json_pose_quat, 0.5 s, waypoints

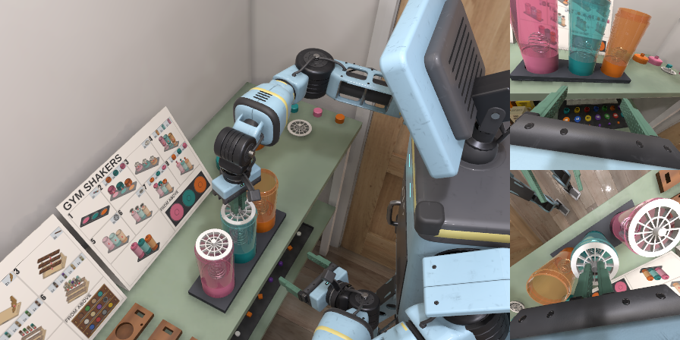R 466 -23 211, 0 0 -100, 59 81 0, 10. L 299 31 61, 78 -54 -31, -57 -82 0, 96. Base. Camera 281 651 1106, 14 -66 -74, -98 -20 0
{"right": {"position": [0.466, -0.023, 0.211], "rotation": [0.001, 0.311, 0.950, -0.001], "gripper": 0.010}, "left": {"position": [0.299, 0.031, 0.061], "rotation": [0.176, 0.773, -0.241, 0.560], "gripper": 0.096}, "base": [0.000, 0.000, 0.000]}

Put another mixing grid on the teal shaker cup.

{"right": {"position": [0.466, -0.024, 0.217], "rotation": [0.001, 0.311, 0.950, -0.002], "gripper": 0.032}}
